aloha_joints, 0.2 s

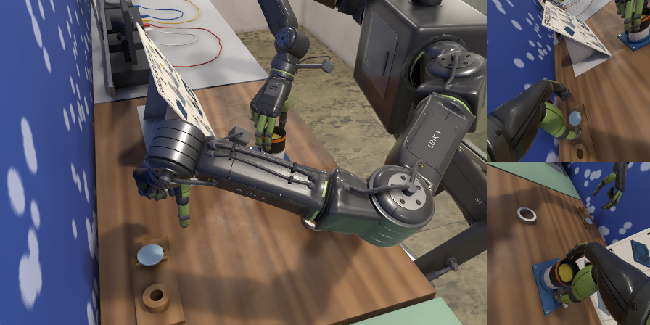R joints 109 25 -116 132 -127 46 -110, 331 21 87, 0 -1 -100, 57 82 0, 75, tips 15 2 124, 24 92 125, 6 92 125, -10 40 66, -22 39 60. L joints 74 53 -56 72 102 -83 -50, 549 316 152, 0 0 -100, -41 91 0, 66, tips 15 -6 124, 24 -87 126, 7 -88 125, -10 -40 66, -21 -39 59. Torso joints 358. Base. Camera 464 843 658, -6 -78 -62, -100 8 0
[1.294, 0.928, -0.979, 1.252, 1.788, -1.448, -0.870, 0.69, 0.015, -0.006, 0.124, 0.024, -0.087, 0.126, 0.007, -0.088, 0.125, -0.010, -0.040, 0.066, -0.021, -0.039, 0.059, 1.899, 0.443, -2.022, 2.312, -2.220, 0.807, -1.917, 0.78, 0.015, 0.002, 0.124, 0.024, 0.092, 0.125, 0.006, 0.092, 0.125, -0.010, 0.040, 0.066, -0.022, 0.039, 0.060, 0.358, 0.000, 0.000, 0.000]

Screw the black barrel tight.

[1.294, 0.928, -0.979, 1.251, 1.788, -1.449, -0.870, 0.69, 0.015, -0.007, 0.124, 0.024, -0.087, 0.126, 0.007, -0.088, 0.125, -0.010, -0.041, 0.066, -0.021, -0.039, 0.059, 1.933, 0.455, -2.066, 2.274, -2.134, 0.659, -2.117, 0.78, 0.015, 0.002, 0.124, 0.024, 0.092, 0.125, 0.006, 0.092, 0.125, -0.010, 0.040, 0.065, -0.021, 0.039, 0.059, 0.358, 0.000, 0.000, 0.000]
